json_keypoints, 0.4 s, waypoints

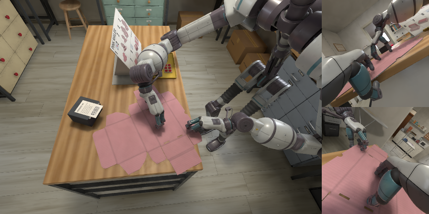R 677 -44 843, 0 0 -100, -1 100 0, 83, tips 21 6 153, 30 110 155, 6 109 154. L 530 98 814, 57 -22 -79, -74 29 -61, 26, tips 24 -26 134, 25 -90 136, 8 -54 93. Base. Camera 885 335 1574, -30 -48 -83, -89 45 6
{"right": {"points": [676.2, -44.2, 962.5, 676.9, -95.2, 842.3, 676.2, 7.6, 842.7], "thumb": [21.4, 6.1, 153.3], "index": [29.8, 110.0, 154.6], "middle": [5.8, 108.6, 154.1]}, "left": {"points": [461.6, 124.8, 909.2, 512.8, 104.8, 800.1, 546.6, 91.4, 828.0], "thumb": [23.8, -25.8, 133.5], "index": [24.8, -89.8, 135.5], "middle": [8.2, -54.3, 93.0]}, "base": [0.0, 0.0, 0.000]}

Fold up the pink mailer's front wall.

{"right": {"points": [676.1, -43.5, 955.7, 676.8, -95.8, 835.9, 676.5, 7.7, 835.5], "thumb": [21.5, 6.3, 153.5], "index": [29.5, 109.1, 154.6], "middle": [4.8, 113.0, 155.1]}, "left": {"points": [468.1, 121.4, 919.6, 519.4, 101.3, 810.6, 553.0, 88.0, 838.3], "thumb": [23.9, -25.2, 133.8], "index": [24.6, -89.4, 135.8], "middle": [8.2, -54.3, 93.4]}, "base": [0.0, -0.2, 0.000]}
